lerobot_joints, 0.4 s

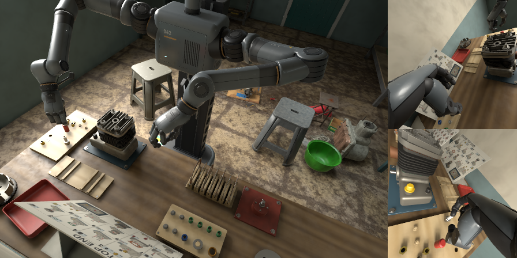R joints 69 96 -93 112 115 -27 -31, 522 -345 93, -3 1 -100, 73 69 -1, 9, tips 17 28 108, 25 64 109, 6 44 75, -13 40 67. L joints 76 91 -77 138 72 -47 40, 505 144 243, 0 0 -100, -83 56 0, 47, tips 17 -15 124, 26 -78 125, 6 -78 125, -13 -40 66. Torso joints 686. Base. Camera 946 400 832, -65 -24 -72, -43 90 9
{"right_j1.pos": 69.5, "right_j2.pos": 95.7, "right_j3.pos": -93.3, "right_j4.pos": 111.7, "right_j5.pos": 114.9, "right_j6.pos": -27.2, "right_j7.pos": -30.5, "right_grip.pos": 9, "right_thumb_x.pos": 17.1, "right_thumb_y.pos": 28.3, "right_thumb_z.pos": 107.9, "right_index_x.pos": 25.5, "right_index_y.pos": 63.9, "right_index_z.pos": 109.0, "right_middle_x.pos": 5.6, "right_middle_y.pos": 43.5, "right_middle_z.pos": 74.9, "right_ring_x.pos": -13.1, "right_ring_y.pos": 40.1, "right_ring_z.pos": 66.7, "left_j1.pos": 76.5, "left_j2.pos": 90.5, "left_j3.pos": -76.9, "left_j4.pos": 137.7, "left_j5.pos": 71.8, "left_j6.pos": -46.6, "left_j7.pos": 40.3, "left_grip.pos": 49, "left_thumb_x.pos": 16.5, "left_thumb_y.pos": -14.7, "left_thumb_z.pos": 123.6, "left_index_x.pos": 26.4, "left_index_y.pos": -78.5, "left_index_z.pos": 124.9, "left_middle_x.pos": 5.6, "left_middle_y.pos": -78.4, "left_middle_z.pos": 124.8, "left_ring_x.pos": -13.1, "left_ring_y.pos": -40.1, "left_ring_z.pos": 66.2, "t1.pos": 685.6, "forward.pos": 0.0, "left.pos": 0.0, "turn_left.pos": 0.0}

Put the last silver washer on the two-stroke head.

{"right_j1.pos": 66.1, "right_j2.pos": 97.0, "right_j3.pos": -99.1, "right_j4.pos": 116.8, "right_j5.pos": 63.5, "right_j6.pos": -18.2, "right_j7.pos": 32.5, "right_grip.pos": 9, "right_thumb_x.pos": 17.2, "right_thumb_y.pos": 28.1, "right_thumb_z.pos": 108.5, "right_index_x.pos": 25.5, "right_index_y.pos": 64.0, "right_index_z.pos": 109.2, "right_middle_x.pos": 5.6, "right_middle_y.pos": 43.7, "right_middle_z.pos": 74.7, "right_ring_x.pos": -13.2, "right_ring_y.pos": 40.1, "right_ring_z.pos": 66.5, "left_j1.pos": 76.4, "left_j2.pos": 90.4, "left_j3.pos": -77.0, "left_j4.pos": 137.7, "left_j5.pos": 71.6, "left_j6.pos": -46.6, "left_j7.pos": 40.5, "left_grip.pos": 49, "left_thumb_x.pos": 16.4, "left_thumb_y.pos": -14.9, "left_thumb_z.pos": 123.6, "left_index_x.pos": 26.3, "left_index_y.pos": -79.2, "left_index_z.pos": 125.0, "left_middle_x.pos": 5.6, "left_middle_y.pos": -78.7, "left_middle_z.pos": 124.8, "left_ring_x.pos": -13.4, "left_ring_y.pos": -40.0, "left_ring_z.pos": 65.5, "t1.pos": 686.3, "forward.pos": 0.0, "left.pos": 0.0, "turn_left.pos": 0.0}
